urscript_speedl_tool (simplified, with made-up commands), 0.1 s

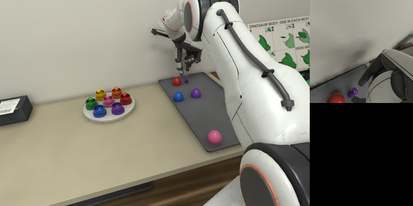R 130 436 974, -1 100 -1, 68 1 73, 17, tips 21 40 176, 21 93 178, 9 62 105, -14 57 94, -30 55 85. Base. Camera 521, -3 55 84, 100 6 0

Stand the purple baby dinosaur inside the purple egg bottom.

speedl(in_tool([-0.007, 0.019, 0.002, -0.02, 0.00, 0.02]), a=5)
rq_move(224)
set_thumb([0.000, 0.000, 0.000])
set_index([0.000, 0.000, 0.000])
set_middle([0.000, 0.000, 0.000])
set_ring([0.000, 0.000, 0.000])
set_little([0.000, 0.000, 0.000])
set_base([0.000, 0.000, 0.00])
